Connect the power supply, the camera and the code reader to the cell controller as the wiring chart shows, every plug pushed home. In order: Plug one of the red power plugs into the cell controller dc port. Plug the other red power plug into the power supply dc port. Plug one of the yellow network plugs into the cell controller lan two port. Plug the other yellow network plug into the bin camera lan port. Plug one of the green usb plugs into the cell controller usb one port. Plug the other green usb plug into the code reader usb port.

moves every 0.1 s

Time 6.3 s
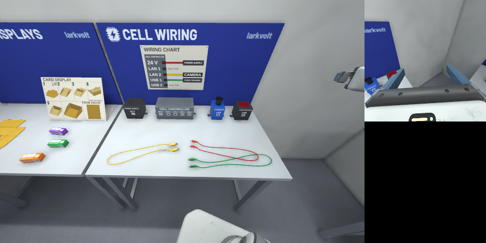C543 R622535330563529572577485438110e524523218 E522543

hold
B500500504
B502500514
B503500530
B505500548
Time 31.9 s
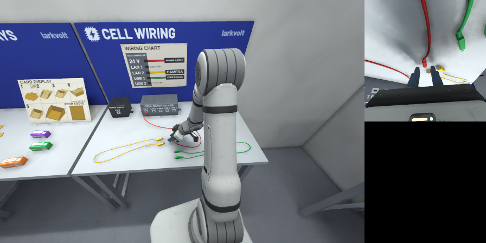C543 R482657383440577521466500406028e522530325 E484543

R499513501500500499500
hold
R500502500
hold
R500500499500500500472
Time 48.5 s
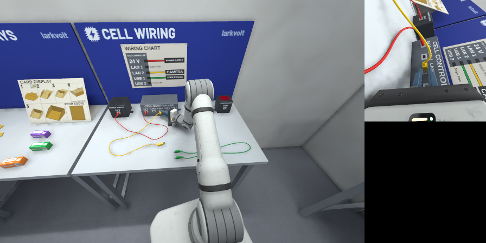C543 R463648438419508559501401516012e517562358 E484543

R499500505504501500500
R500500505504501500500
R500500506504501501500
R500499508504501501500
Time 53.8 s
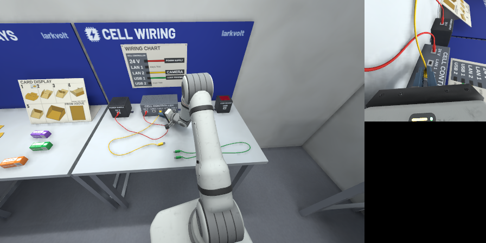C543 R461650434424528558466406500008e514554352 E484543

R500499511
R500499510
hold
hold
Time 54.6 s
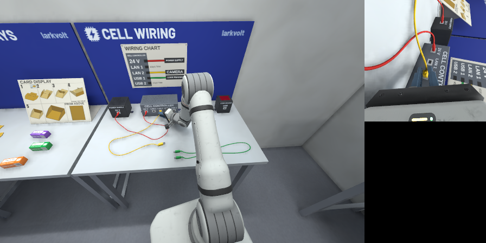C543 R461649434424528559466406500019e514553351 E484543

hold
R502500498
R509495492499500499500
R517488486499500497503
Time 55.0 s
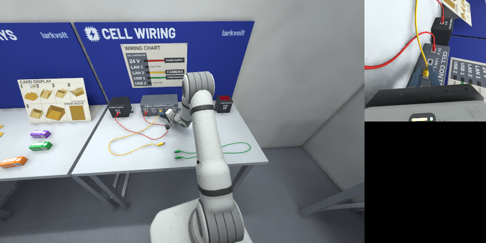C543 R463648432425529559465406501022e515552350 E484543

R521473481500500492500
R519461478502502487500
R513463475505508483500
R507476474506513481500
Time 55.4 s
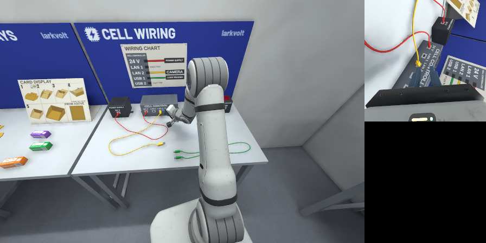C543 R470635423435539566448415500022e517537335 E484543

R502492476505516482500
R500501479504517484500
R500505482504516486500
R499505483503515487500
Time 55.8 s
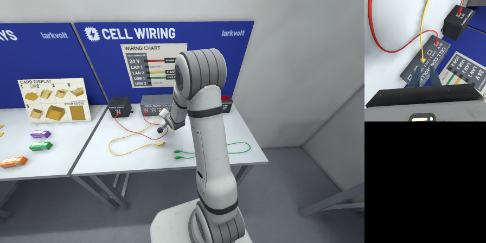C543 R470635415461546580432428508022e511529322 E484543

R500504483502515487500
R500504483500516488500
R501505482499516488500
R501505482498517488500
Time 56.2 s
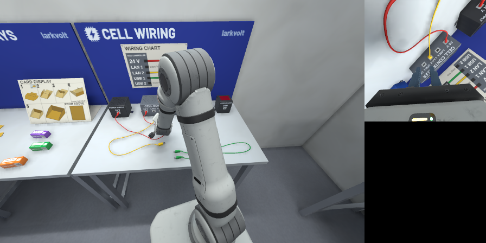C543 R470637407488550586424440524022e503528316 E484543

R501506481496517488500
R500506480494518488500
R501508478492519489500
R500508475491520489503
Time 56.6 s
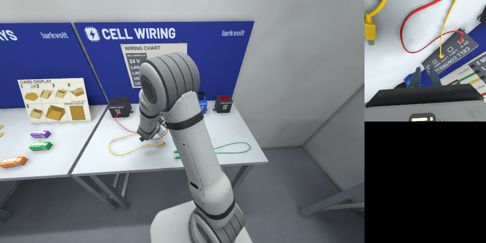C543 R470640399517557580424455548022e495529312 E484543

R500510472488522490500
R499511469485523491505
R499512467482524493500
R498513465481524495500
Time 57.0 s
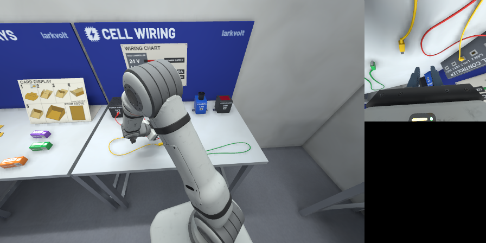C543 R470644386547568556440477577027e487532312 E484543

R496513466481523498500
R496512468482521499500
R497508476485517500500
R498505484490512500500
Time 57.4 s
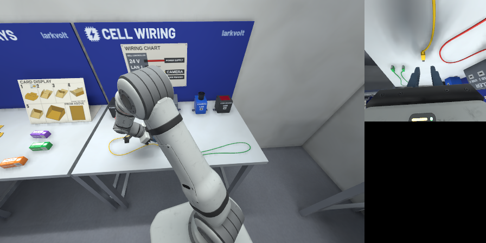C543 R468648374559577526462498593027e482536315 E484543

R499502492495506500500
hold
hold
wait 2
R504507503500501500500
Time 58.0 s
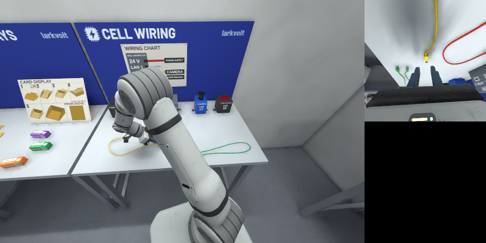C543 R468649373559578522465500594027e481537316 E484543

R506513506
R507518507500501500500
R505517505
R503515502
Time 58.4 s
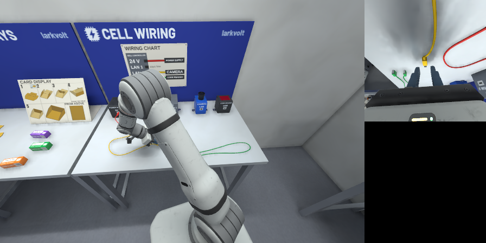C543 R470655375560577521467500594027e480540319 E484543

R501512501
R500507500
R500503500
hold
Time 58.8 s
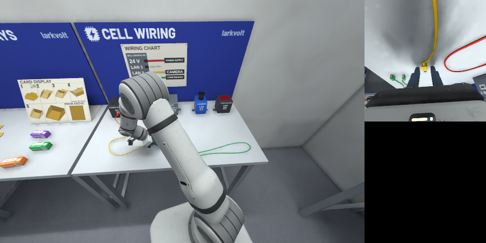C543 R470658375560577521467500594027e479542321 E484543

R500499500500500500473
R500499500
hold
hold
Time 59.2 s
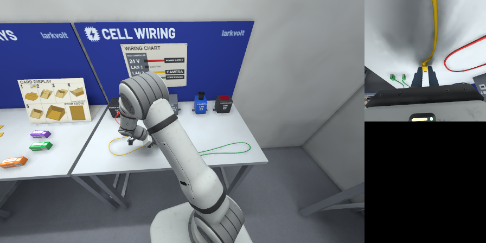C543 R470658375560577521467500594013e479542321 E484543

hold
hold
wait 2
R503489502500499500500
R508477505501498501500
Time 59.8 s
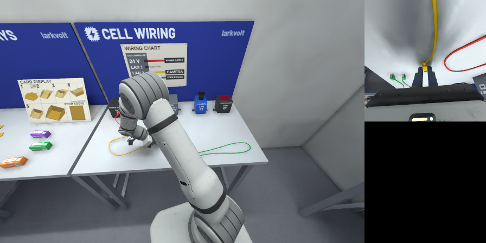C543 R471657375560577521466501594012e479541320 E484543

R517464512504494502500
R525460520508490504500
R531468528513486508500
R535481531517483511500
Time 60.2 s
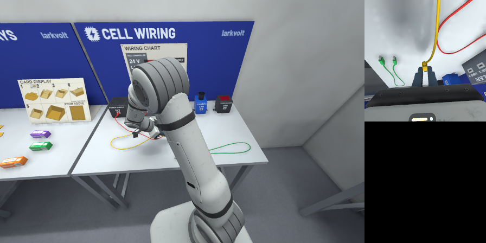C543 R480643383551578536455488588012e493530313 E484543

R534491531518482513500
R531494528517483514500
R526496523514486513500
R521498518511488512500
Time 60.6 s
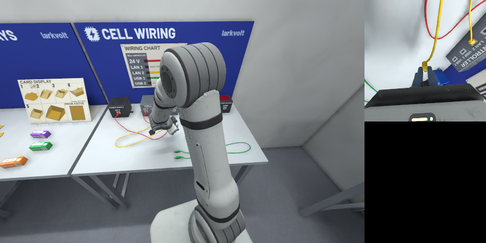C543 R492640395525573563441460570012e507524308 E484543

R517498515509490510500
R516498513507491509500
R515497512506492509500
R514498511506493508500
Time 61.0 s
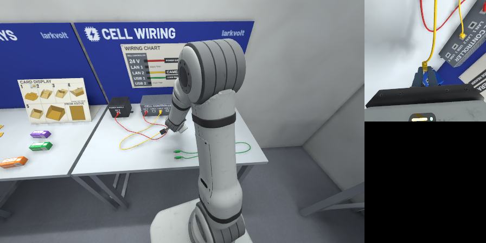C543 R499639401507568573439445557012e514522309 E484543

R513498511506493508500
R512498511505493508500
R513497512505493509500
R515496513505493509500
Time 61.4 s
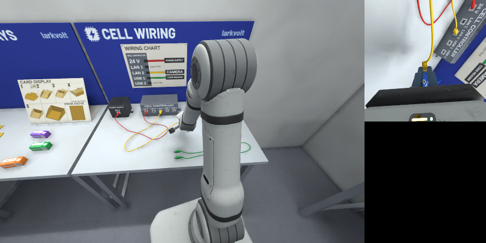C543 R505638405492563578441434547012e520523311 E484543

R516496514506491511500
R518496515506490512500
R521496517506489515500
R524495520506487517500
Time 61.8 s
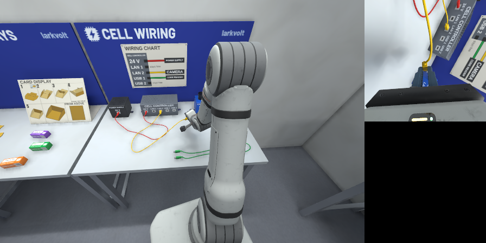C543 R512636412472553580448421534012e528525317 E484543

R529494523506485521500
R532493524506484524500
R535492525504483525500
R536492525502483525500
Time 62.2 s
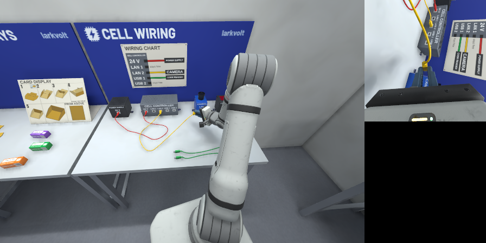C543 R525634421441533574470406519012e545535331 E484543

R536492523501484524500
R533493520500486522500
R525495515499489517500
R517496510499492512500
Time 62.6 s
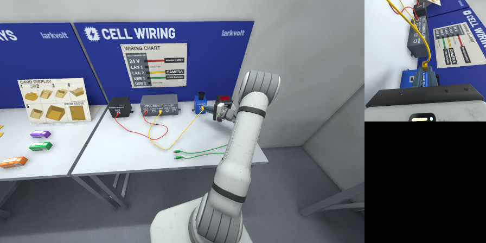C543 R538631429421513559496401516012e560550342 E484543

R508497505499496507500
hold
hold
hold
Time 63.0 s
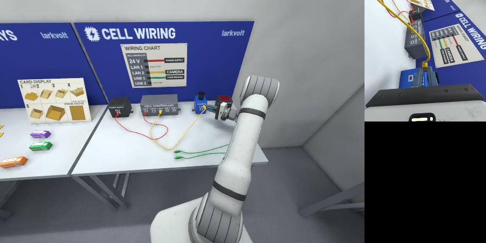C543 R541630431418508556502401517012e563554345 E484543

hold
R500500500
R500506502
R500517506500501500500
R499529510500502500500
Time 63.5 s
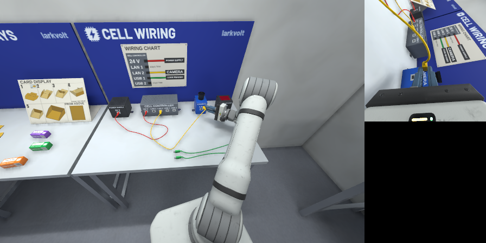C543 R540635432418509557501401517012e563556346 E484543

R499538512500502499500
R499535514500502499500
R499527514
R499515512
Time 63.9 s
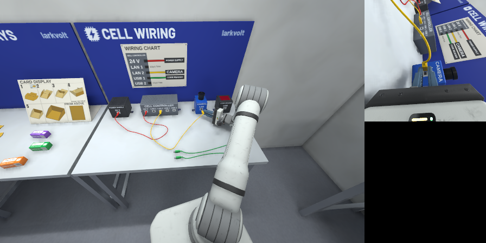C543 R540648438419509558501401517012e564566353 E484543

hold
hold
hold
R500500500
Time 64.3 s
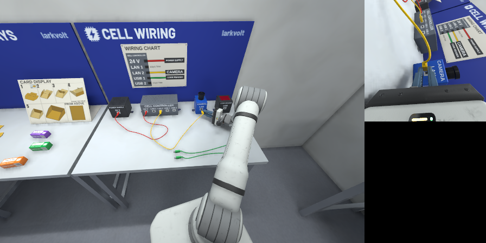C543 R540648439420509559501401517012e564568354 E484543

R499500502
R499500506
R499499509
R499500510
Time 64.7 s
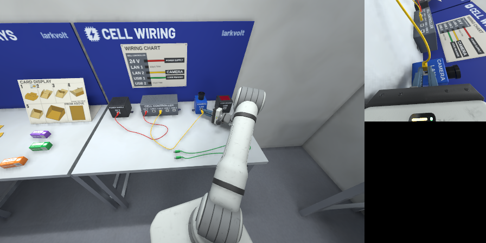C543 R540648441419509559501401517012e564569355 E484543

R499499508501501500500
R499499507
R499500505
R500500505502500500500
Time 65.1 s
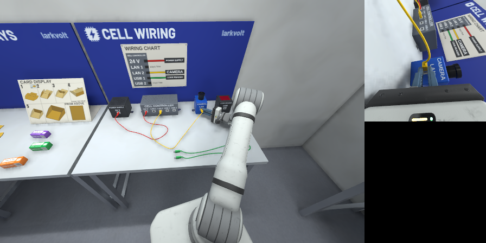C543 R539648444420509559501401516012e563570356 E484543

R500500506503501501500
R500500507504501501500
R499500509505502500500
R499500510504502500500
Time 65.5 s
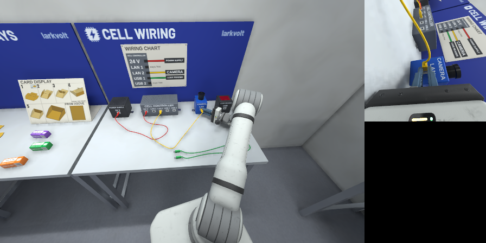C543 R539649445420507559500401511012e564572357 E484543

R499500511504503500500
R499499510
R499499511
hold
hold
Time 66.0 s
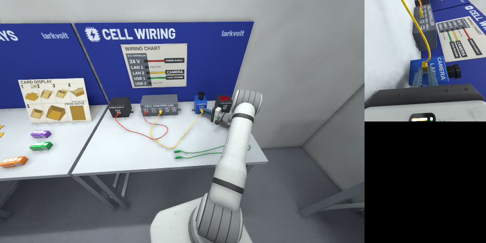C543 R539649446420506560500401510012e563573358 E484543

R499499509500502504500
R499499508499502506500
R499499509
hold
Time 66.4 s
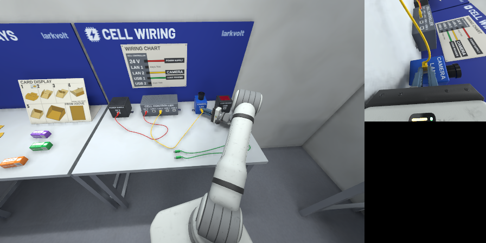C543 R539649446419506559501401512012e564573358 E484543

R498499509503503500500
R498499509504503497500
R498499509504502496500
R498499510
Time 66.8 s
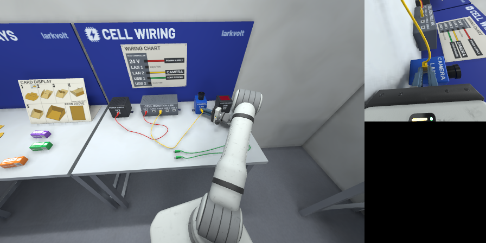C543 R539649446420507559498400509012e563572357 E484543

R498499510501502501500
R498499511500503504500
hold
hold
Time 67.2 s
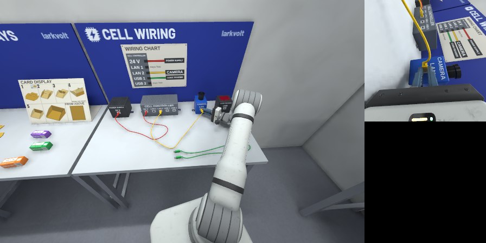C543 R539649446419506559499400510012e563573358 E484543

R498499507500502502500
R499499503499501502500
R499498500497501502500
R499498498496501502500
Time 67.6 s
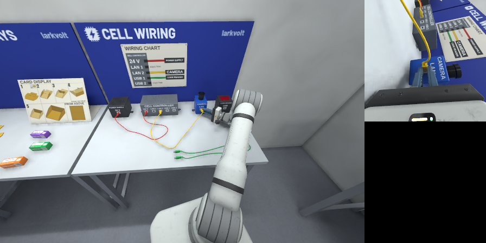C543 R540649445419507559500401512012e564572357 E484543

R499498495496501501500
R499498492497500501500
R500498487
R500498483
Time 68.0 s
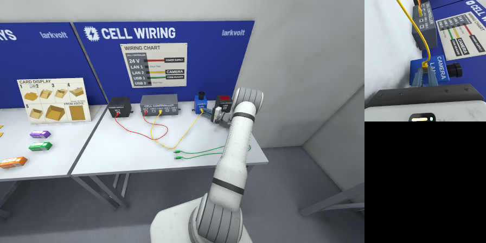C543 R539649444421509561501401515012e563570355 E484543

R501498479
R502498480
R501501493499499500500
hold
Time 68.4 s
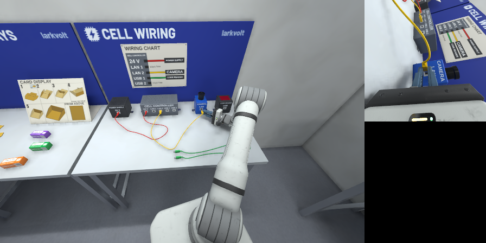C543 R540648439420508559501401516012e564568354 E484543

hold
hold
R500500504
R500499508500499500500
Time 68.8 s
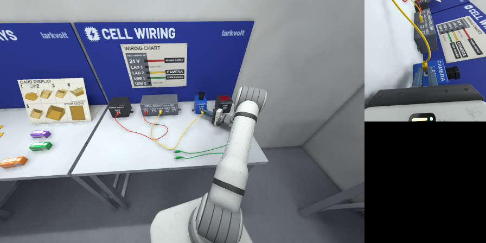C543 R540648439420509559501401516012e564568354 E484543

R499500510
R499500510
R499499508
R500499506
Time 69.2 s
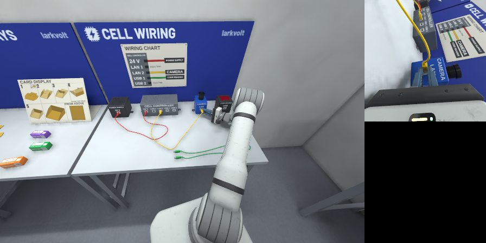C543 R539648443419509558501401517012e564570356 E484543

R500500505502500500500
R500500505503500500500
R500500506504501501500
R500500507504502501500
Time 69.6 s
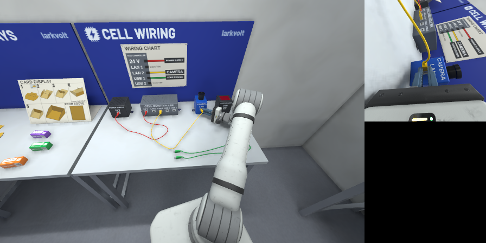C543 R539649444418507557501401514012e564572357 E484543

R500500509505503500500
R500500510
R499500510504502501500
R499500511503502501500
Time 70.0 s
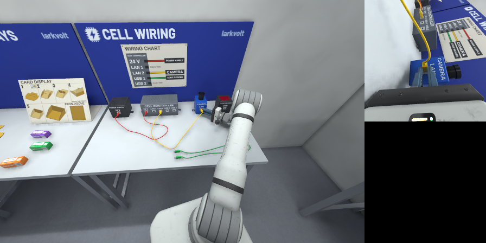C543 R539649445419506559500401510012e564573358 E484543

hold
hold
R499499509501502504500
R499499508499502506500
R499499509
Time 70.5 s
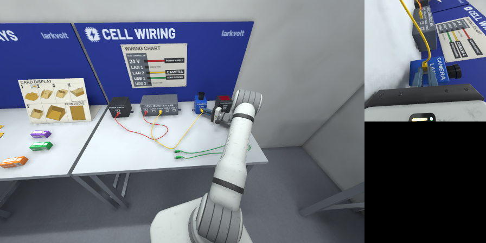C543 R539649445419506558501401512012e564573358 E484543

hold
R499500509503503501500
R499500509504502497500
R499500509504502496500
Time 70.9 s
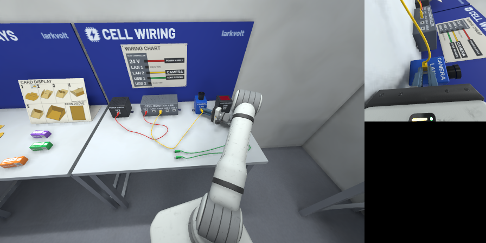C543 R539649445419507558499400510012e564573358 E484543

R499499510
R499499511501503501500
R499499511500503504500
hold
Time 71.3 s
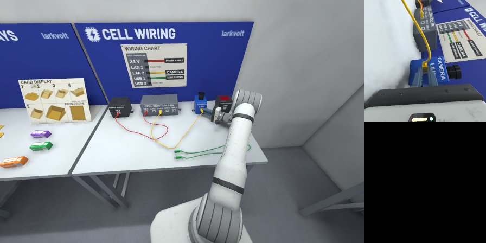C543 R539649446419506558499401510012e564573358 E484543

hold
R499499507501502502500
R499499503499501502500
R499499500497501502500
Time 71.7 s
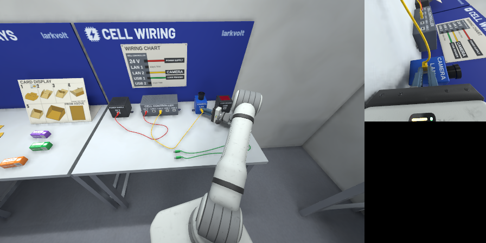C543 R539649445418507557500401511012e564573357 E484543

R499498498496501502500
R500498495496501501500
R500498492497500501500
R500498487498500501500
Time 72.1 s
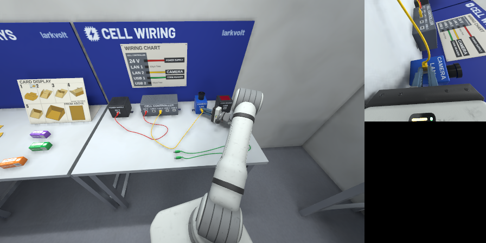C543 R539649444420508559501401515012e563571355 E484543

R500498483
R501498479
R502498478
R502500491
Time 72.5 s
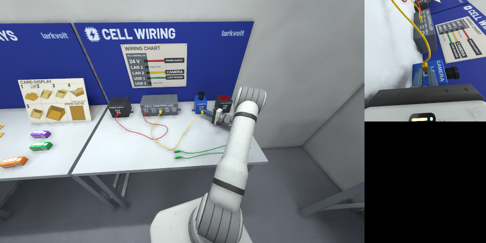C543 R539648439419508558501401516012e564568354 E484543

hold
hold
hold
hold
R500499504500499500500
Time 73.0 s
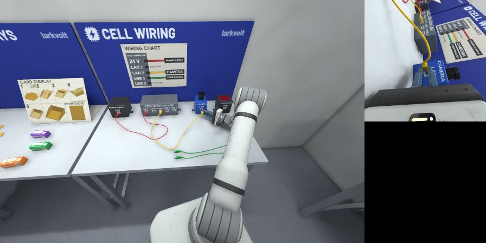C543 R540648439419508558501401516012e564568354 E484543

R499500508500498500500
R499500510500498500500
R499500510
R500499507
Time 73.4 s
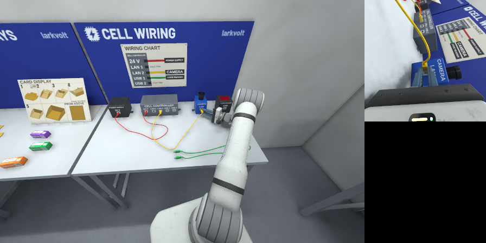C543 R539648443418508556501401516012e564571356 E484543

R500500506
R500500505501500501500
R499500505503501501500
R500500506504501500500
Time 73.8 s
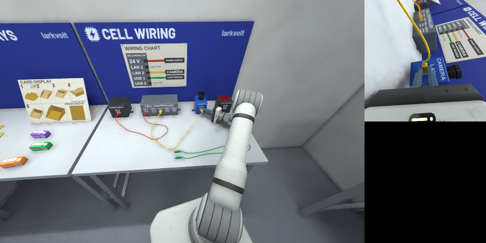C543 R539649444418506556502401514012e564573357 E484543

R500500507504502500500
R500500508504502500500
R499500509504502501500
R499500510504502501500
